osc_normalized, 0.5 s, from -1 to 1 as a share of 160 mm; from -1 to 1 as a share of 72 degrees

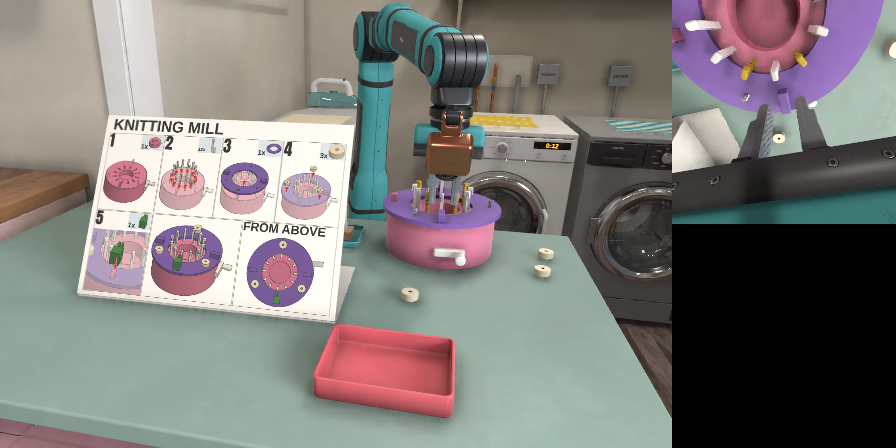R 639 218 136, 0 0 -100, -3 100 0, 26. Camera 1497 212 399, -92 -20 -35, -21 98 1

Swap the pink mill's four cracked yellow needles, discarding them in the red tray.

[0.007, -0.003, -0.151, 0.000, 0.000, 0.000, 0.53]
